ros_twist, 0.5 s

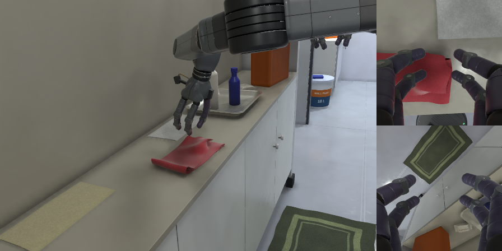R 644 -39 1124, 0 0 -100, 0 100 0, 79, tips 22 -49 176, 22 49 176, -22 49 176, -22 -49 176. L 580 579 915, 24 20 -95, 66 -75 0, 48, tips 22 34 176, 22 -34 176, -22 -34 176, -22 34 176. Camera -434 884 1320, 89 -26 -36, -31 -95 -7

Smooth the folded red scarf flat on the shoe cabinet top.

right_twist: {linear: {x: 0.000, y: 0.000, z: 0.000}, angular: {x: 0.00, y: 0.00, z: 0.00}}
right_gripper: {position: 0.080}
right_thumb: {thumb_x: 0.000, thumb_y: 0.000, thumb_z: 0.000}
right_index: {index_x: 0.000, index_y: 0.000, index_z: 0.000}
right_middle: {middle_x: 0.000, middle_y: 0.000, middle_z: 0.000}
right_ring: {ring_x: 0.000, ring_y: 0.000, ring_z: 0.000}
left_twist: {linear: {x: 0.029, y: -0.063, z: 0.104}, angular: {x: -0.19, y: 0.21, z: 0.00}}
left_gripper: {position: 0.048}
left_thumb: {thumb_x: 0.000, thumb_y: 0.000, thumb_z: 0.000}
left_index: {index_x: 0.000, index_y: 0.000, index_z: 0.000}
left_middle: {middle_x: 0.000, middle_y: 0.000, middle_z: 0.000}
left_ring: {ring_x: 0.000, ring_y: 0.000, ring_z: 0.000}
